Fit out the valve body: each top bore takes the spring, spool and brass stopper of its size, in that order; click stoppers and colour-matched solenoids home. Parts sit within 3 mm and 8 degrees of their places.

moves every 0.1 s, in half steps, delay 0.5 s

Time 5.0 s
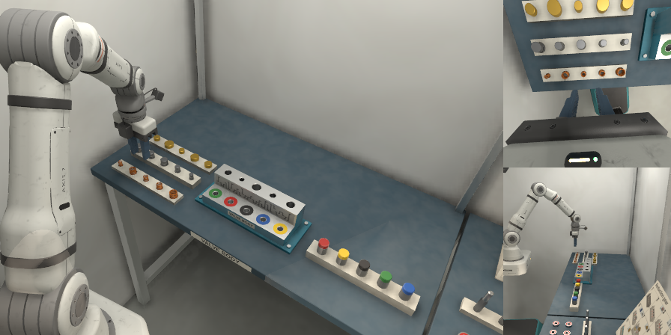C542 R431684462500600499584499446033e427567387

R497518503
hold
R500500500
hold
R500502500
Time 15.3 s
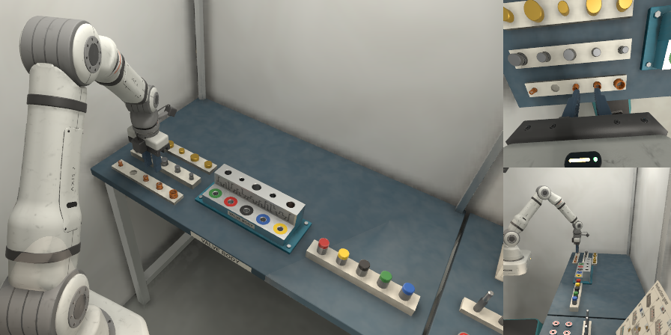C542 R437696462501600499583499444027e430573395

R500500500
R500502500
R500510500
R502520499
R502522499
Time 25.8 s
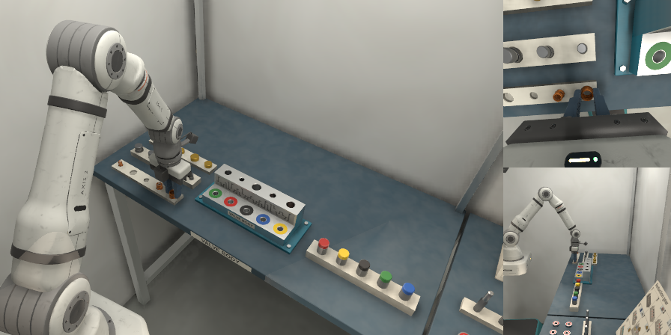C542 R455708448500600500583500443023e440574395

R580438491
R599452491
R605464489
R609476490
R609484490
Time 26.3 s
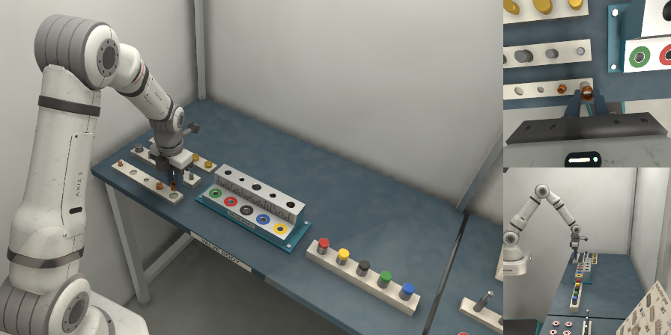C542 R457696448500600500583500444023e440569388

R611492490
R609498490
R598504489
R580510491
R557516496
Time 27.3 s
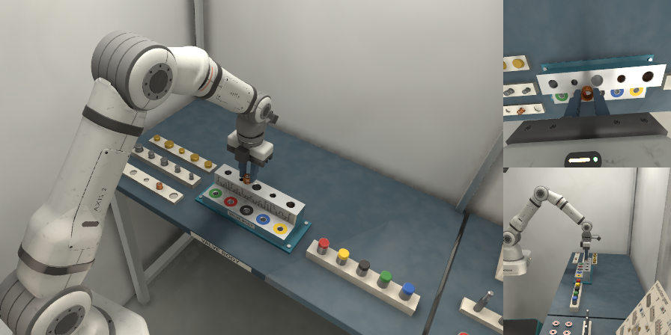C542 R509685443499600500583501444023e462573382

hold
R498504501
R499508502
R501510502
R500510500
R499510498
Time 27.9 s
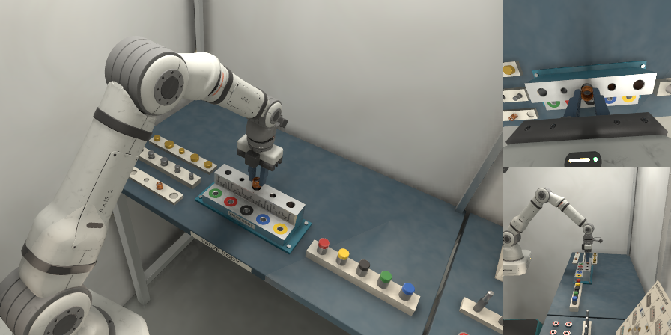C542 R514687442500600500583500444023e465575383

R500512500
R500512500
R500510500
hold
hold
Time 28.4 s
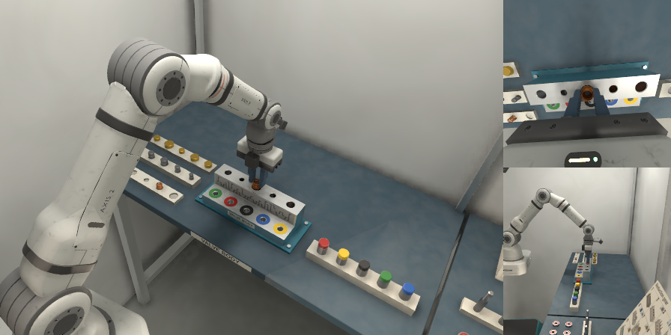C542 R514689443500600500583500444023e466576384

hold
R500500500500500500510
hold
hold
hold
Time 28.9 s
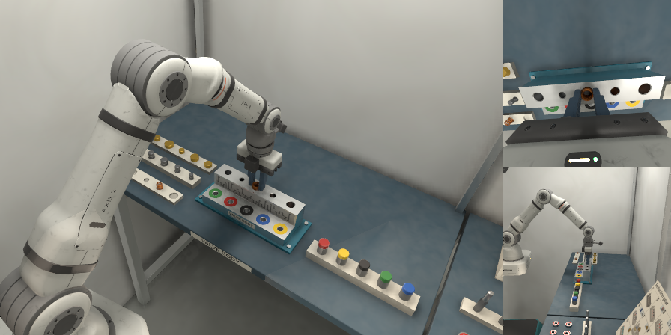C542 R514692443500600500583500443023e467577385

hold
hold
R499486498
R496474499
R471470510
R443474519500500500491
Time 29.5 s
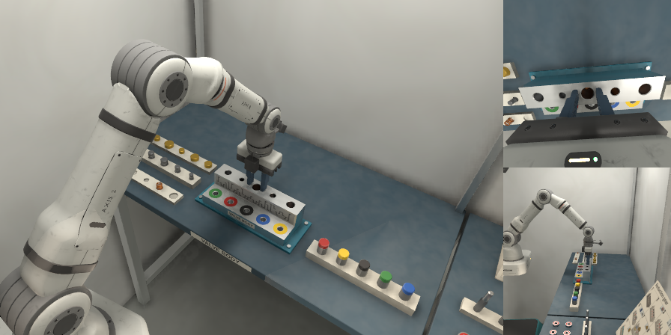C542 R514692443500600500583500443033e467577385

R414482529
R401488534
R394494536
R392496539
R392498539
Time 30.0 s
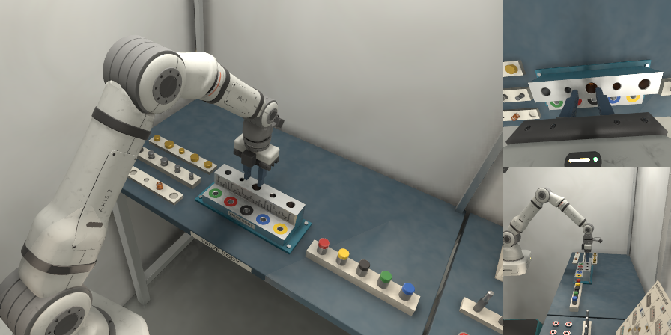C542 R510687444500600500582500443033e464575384

R394502536
R394504536
R394504536
R394506538
R394510538
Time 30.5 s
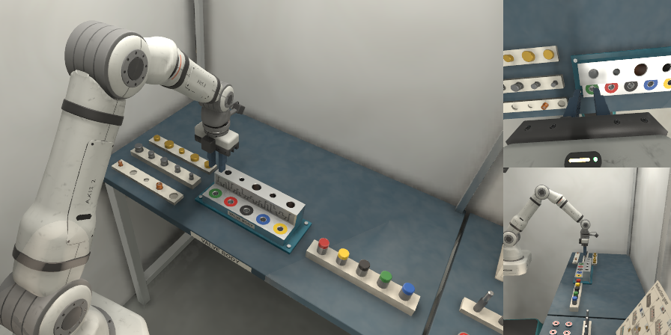C542 R483685453500600500582500443024e451570386

R394514536
R394516536
R394516536
R396522536
R398528535
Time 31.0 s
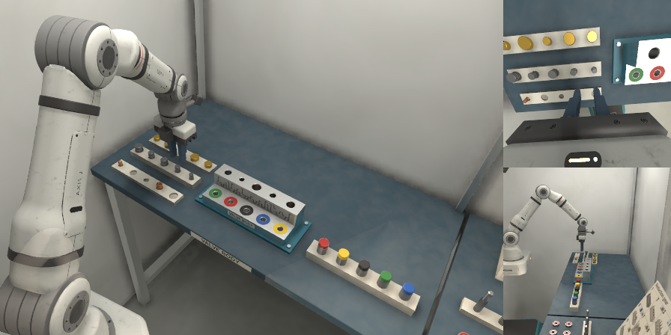C542 R455686463501600500582500443024e439570391

R401536534
R417542530
R436546523
R462542512
R481532505
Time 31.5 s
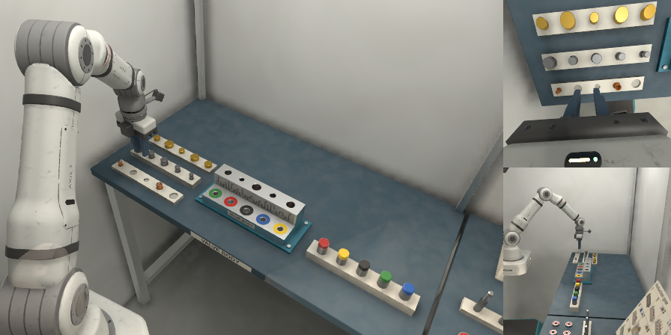C542 R427691473501600500582499443024e426575398

R494518502
hold
hold
hold
R500510500
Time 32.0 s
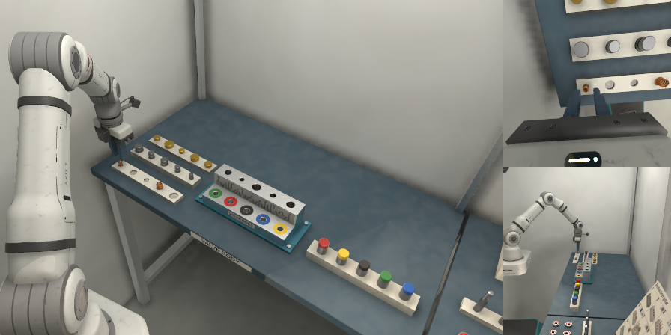C542 R410702479501600500582499443024e417584407

R500520500
R500522500
R500516500
hold
hold
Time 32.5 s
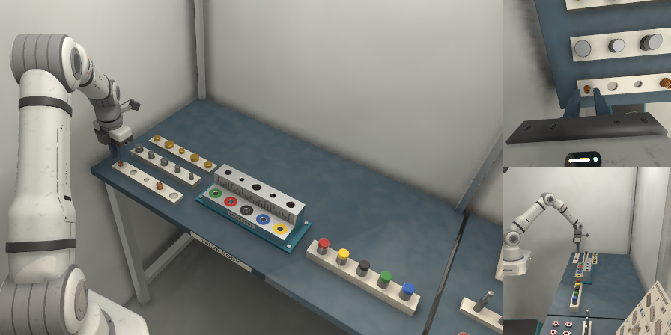C542 R409704479500600500582500443024e416585408

R500500500500500500476
hold
hold
hold
hold
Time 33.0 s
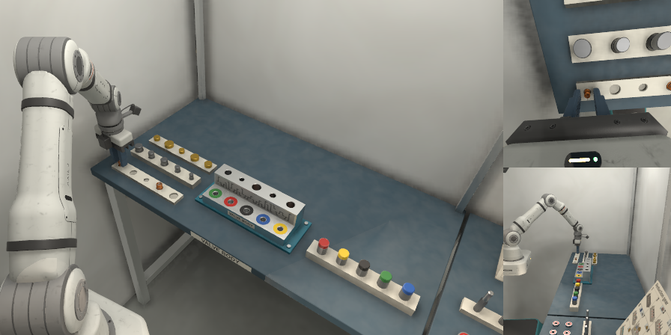C542 R409708479500600500582500443024e416587410

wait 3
R499482498
R503462497
R517442494
R536434488
R565438481
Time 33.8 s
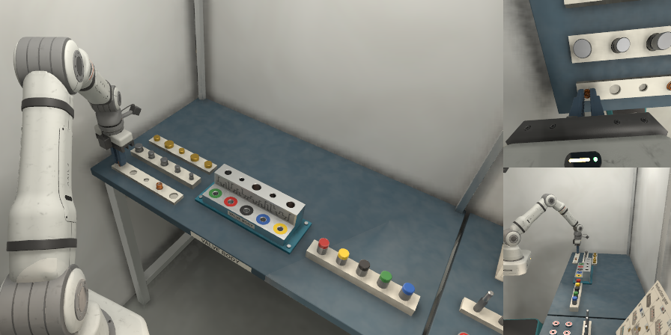C542 R409708479500600500582500443011e416587410

R588448473
R599460468
R603468467
R605476466
R607480466
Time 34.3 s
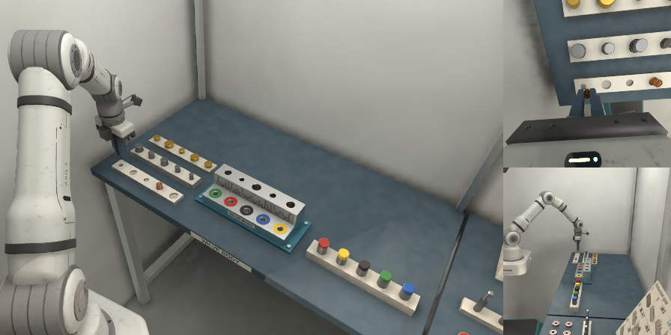C542 R413697478500600500583500444011e418581404

R607484468
R607488466
R607490466
R607492466
R607496468
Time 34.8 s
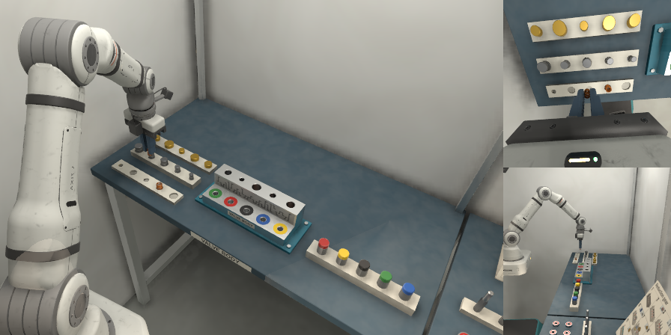C542 R439687470500600500583501444011e431573395

R607498468
R607502466
R605504466
R595508469
R580510475
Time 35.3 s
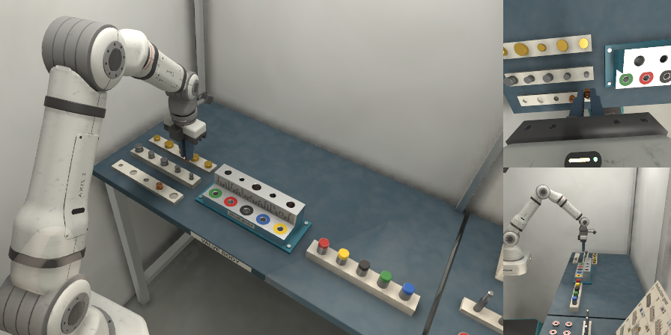C542 R467684461499600500583501444011e443570389

R555514481
R534514489
R517508495
hold
hold
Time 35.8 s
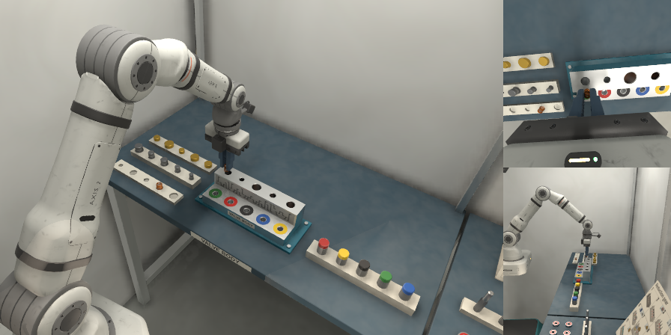C542 R495684452499600500583501444011e456572386

hold
hold
hold
R498504501
R498508501
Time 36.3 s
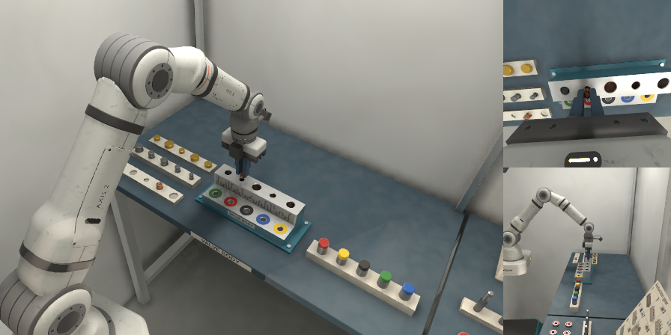C542 R504687450500600500583500444011e460575386

R500510500
R500510500
R500510500
R500510500
R500510500
R500510500
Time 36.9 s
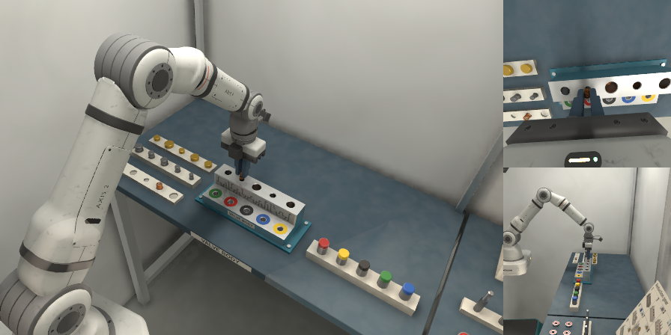C542 R503688450500600500582500443011e461575387

R500506500
hold
hold
R500500500500500500510
hold
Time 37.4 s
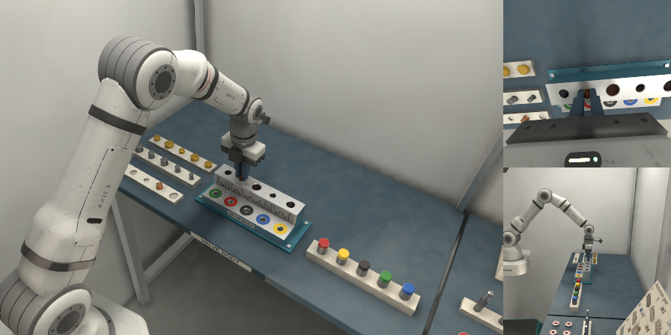C542 R503691450500600500582500443011e461576388

hold
hold
hold
hold
R499486498
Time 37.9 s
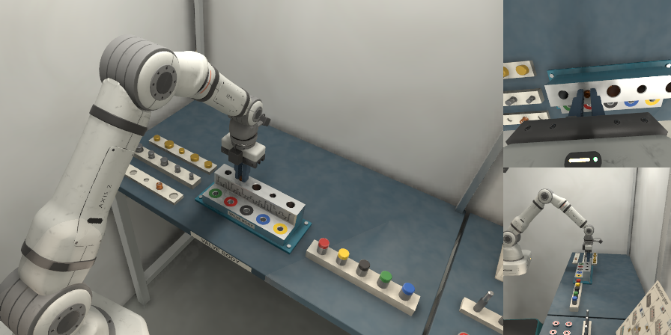C542 R503692450500600500582500443017e462576388

R496472499
R471466501
R441470505500500500510
R413482508
R395490511
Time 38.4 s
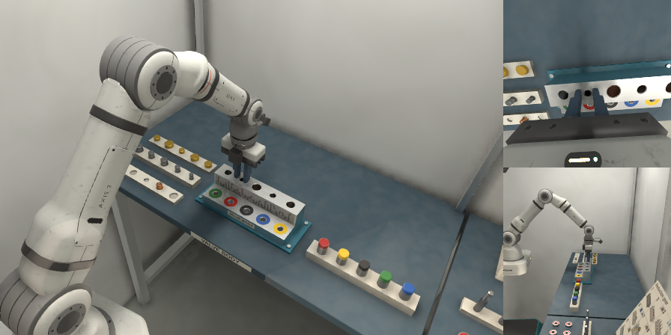C542 R503691450500600500582500443021e462576388

R388500513
R387506511
R387514511
R390522512
R393532511
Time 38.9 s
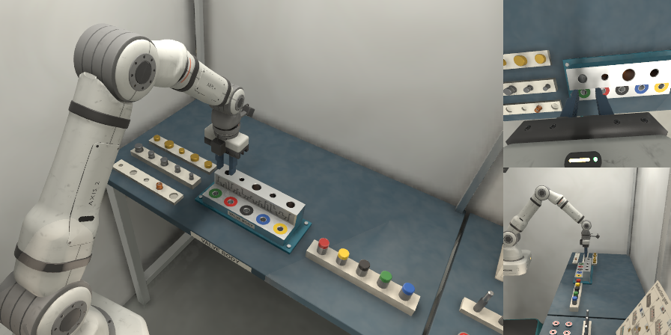C542 R489685451500600500582500443031e454571385

R399542510
R419552507
R441558505
R468550504
R486538502
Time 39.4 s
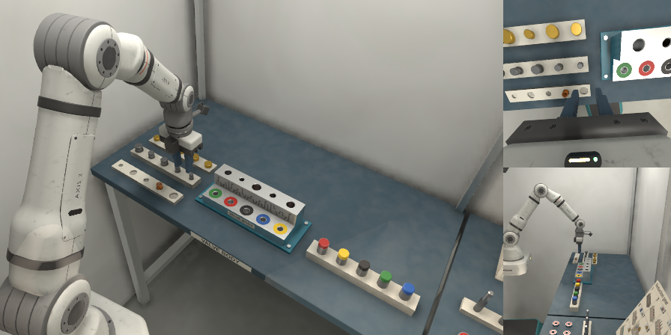C542 R460688454501600500582500443031e441568387

R496520499
hold
hold
hold
hold
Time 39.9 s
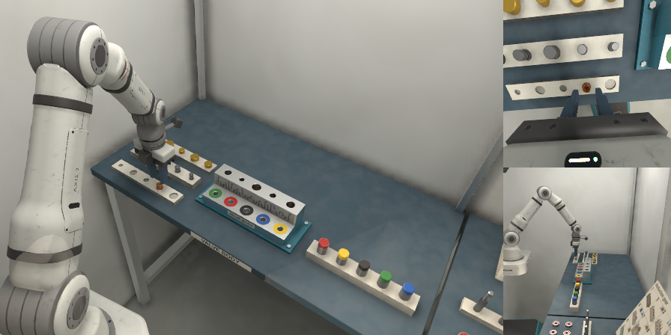C542 R443701456500600500582500443031e434572394

R502510501
R502520501
R501522502
R500516500
R500508500
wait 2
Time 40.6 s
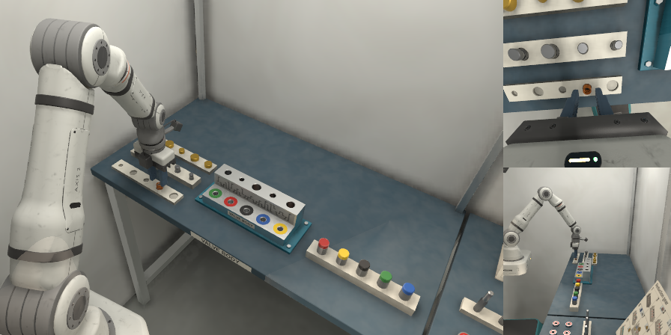C542 R443704456500600500582500443031e434574396

R500500500500500500469
hold
hold
hold
hold
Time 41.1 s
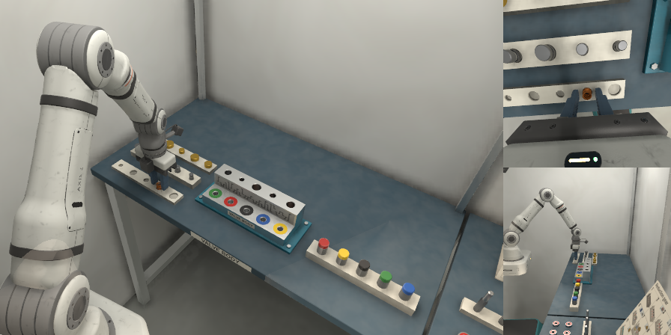C542 R444708456500600500582500443031e434576399

hold
hold
hold
R500482500
R500462500
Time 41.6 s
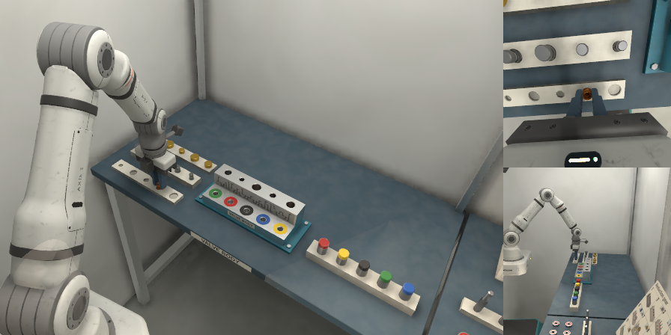C542 R444708456500600500582500443017e434576399

R508442498
R520434499
R543432499
R564438500
R581450500
R589462500
R593474500
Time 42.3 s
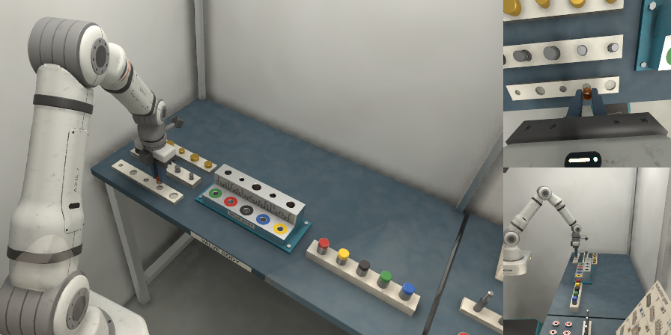C542 R445699456500600500583500444017e434573394

R595482500
R598492501
R596498502
R585504501
R570510500
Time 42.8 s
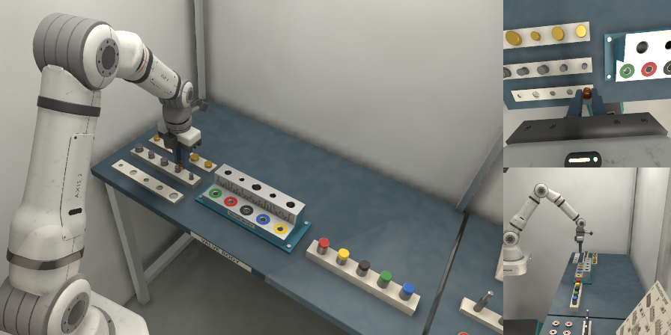C542 R464685456499600500582501443017e440568387

R549514499
R529518499
R512510499
hold
R500500500
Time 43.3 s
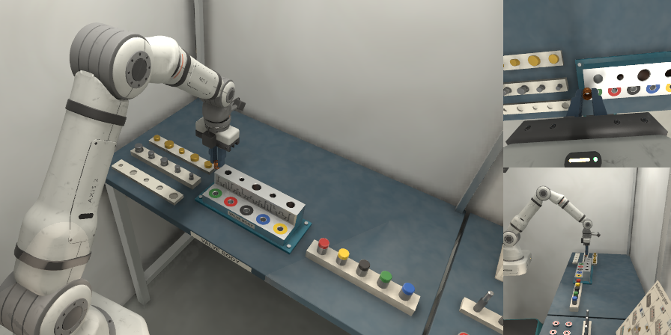C542 R488684456499600500582501443017e452572388

hold
hold
R501502502
R501504502
R501504502
R502504501
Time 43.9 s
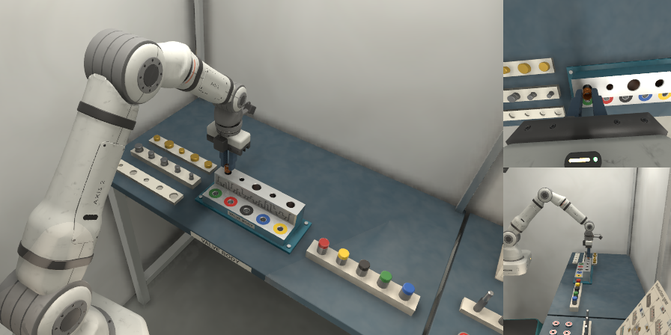C542 R493687456500600500583500443017e456575390

R502506501
R500510500
R500510500
R500510500
R500510500
R499510498
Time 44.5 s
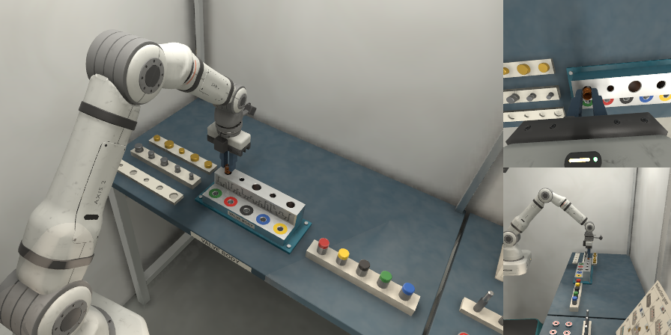C542 R494688457500600500582500443017e456575390

R499506498
R500502500
hold
hold
R500500500500500500510
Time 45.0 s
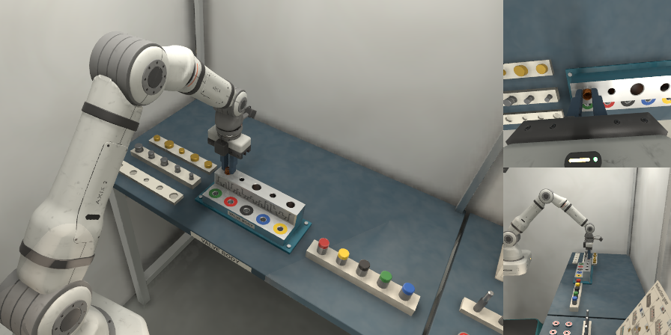C542 R494691457500600500582500443017e457577391

hold
hold
hold
hold
hold
hold
